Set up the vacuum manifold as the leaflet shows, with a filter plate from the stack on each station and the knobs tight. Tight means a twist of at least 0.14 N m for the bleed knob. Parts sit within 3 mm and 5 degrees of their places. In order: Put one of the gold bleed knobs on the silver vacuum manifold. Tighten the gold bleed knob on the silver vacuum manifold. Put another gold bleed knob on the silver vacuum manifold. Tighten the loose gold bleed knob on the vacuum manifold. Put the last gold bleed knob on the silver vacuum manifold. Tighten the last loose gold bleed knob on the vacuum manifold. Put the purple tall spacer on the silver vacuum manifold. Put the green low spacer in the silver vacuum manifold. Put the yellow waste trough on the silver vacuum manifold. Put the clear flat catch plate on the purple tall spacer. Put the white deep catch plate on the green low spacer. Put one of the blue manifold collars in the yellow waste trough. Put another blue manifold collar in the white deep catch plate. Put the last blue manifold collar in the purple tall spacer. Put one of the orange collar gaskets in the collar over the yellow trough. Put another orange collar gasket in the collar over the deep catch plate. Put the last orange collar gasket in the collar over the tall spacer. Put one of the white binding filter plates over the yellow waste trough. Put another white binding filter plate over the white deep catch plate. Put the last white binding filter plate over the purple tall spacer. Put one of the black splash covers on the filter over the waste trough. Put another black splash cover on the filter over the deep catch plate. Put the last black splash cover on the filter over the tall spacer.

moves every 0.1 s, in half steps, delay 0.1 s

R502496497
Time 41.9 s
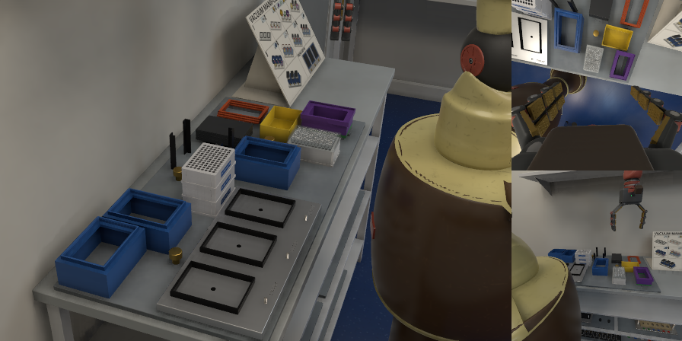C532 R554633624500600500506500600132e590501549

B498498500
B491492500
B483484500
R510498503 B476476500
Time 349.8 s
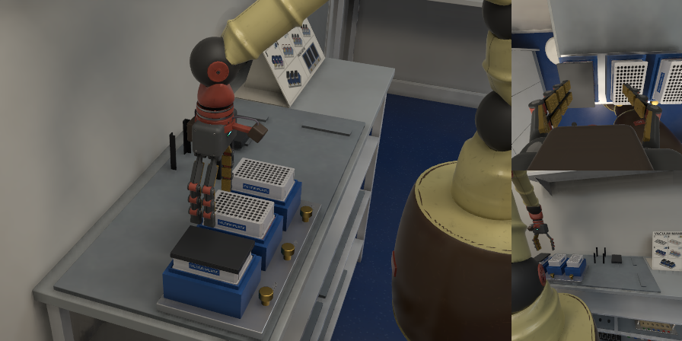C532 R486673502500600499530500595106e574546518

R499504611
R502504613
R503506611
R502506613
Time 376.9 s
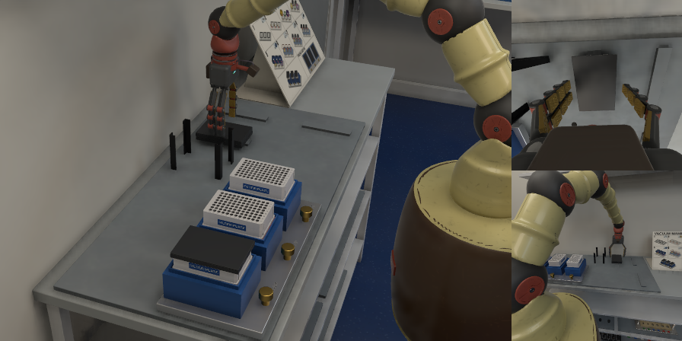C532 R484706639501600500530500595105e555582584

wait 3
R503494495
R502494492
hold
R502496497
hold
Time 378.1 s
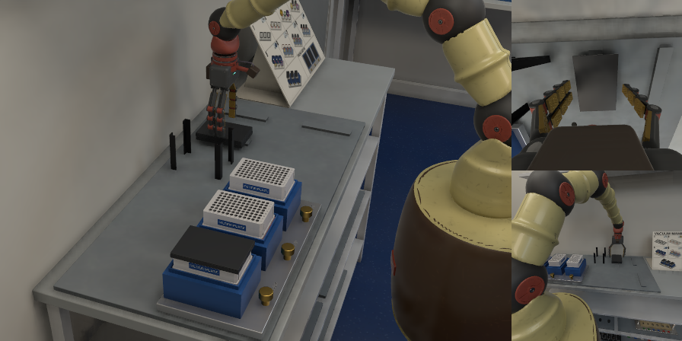C532 R484708639500600500530500595105e555582584

R500508500
R503504499
R504502498
hold
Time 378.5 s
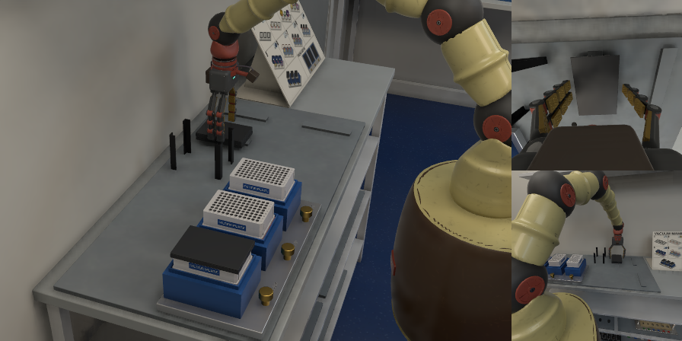C532 R484710639500600500530500595105e555583584

hold
R501496498500500500477
hold
hold
R504496498
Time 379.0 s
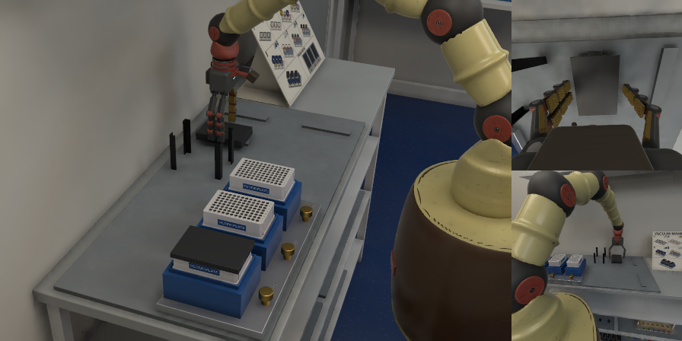C532 R484710639500600500530500595105e555584584

hold
hold
hold
hold
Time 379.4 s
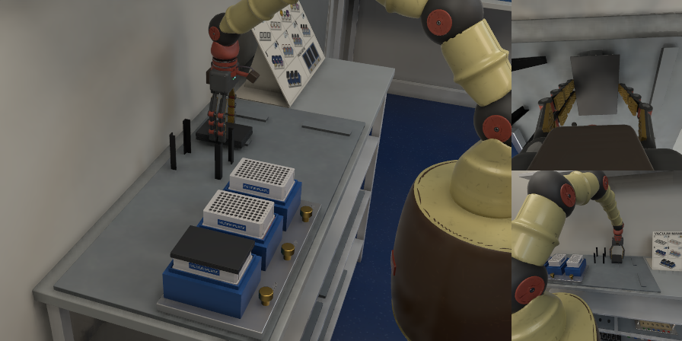C532 R484710639500600500530500595089e555583584

hold
hold
R502492497
R501484498
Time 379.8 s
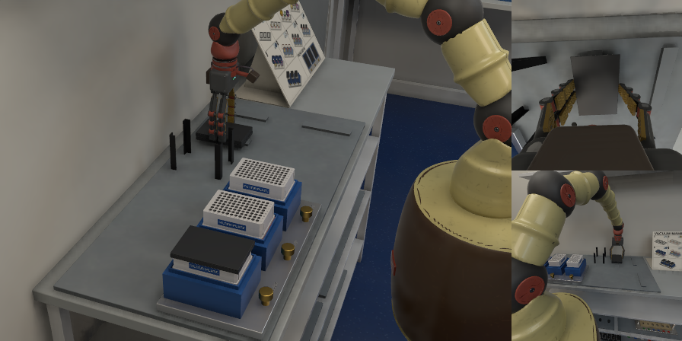C532 R484710639500600500530500595089e555583584

R501474498
R503468499
R504468498
R501474498
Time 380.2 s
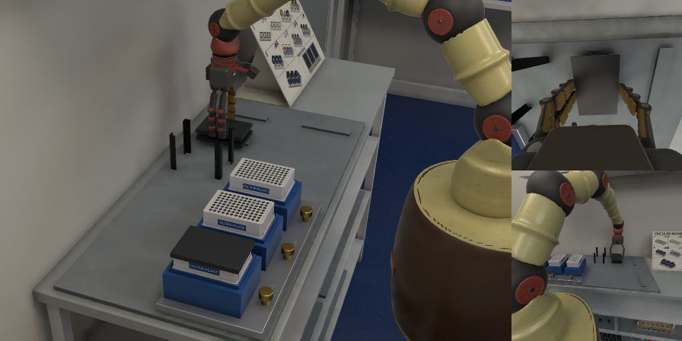C532 R484706639500600500530500595089e556581583

R501482498
hold
hold
hold
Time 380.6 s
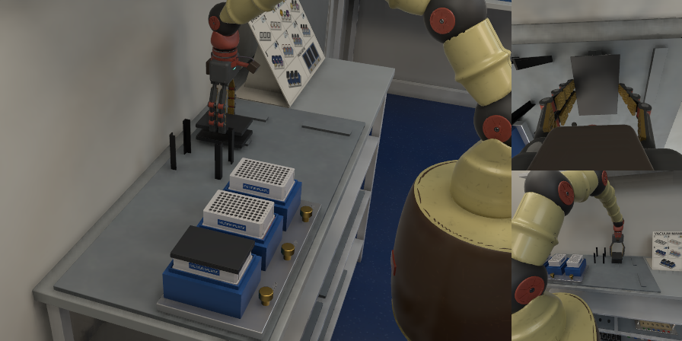C532 R484703639500600500530500595089e556580583

R503482490
R504466481
R505436468
R507418453498500499500
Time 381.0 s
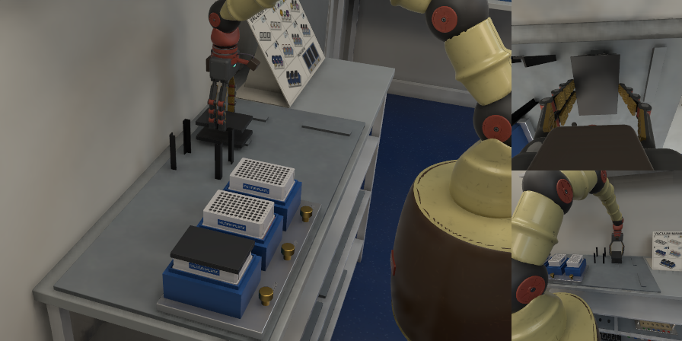C532 R485698636500600500530500595089e558575580

R507410437
R508424421496500500500
R511448404
R517470394
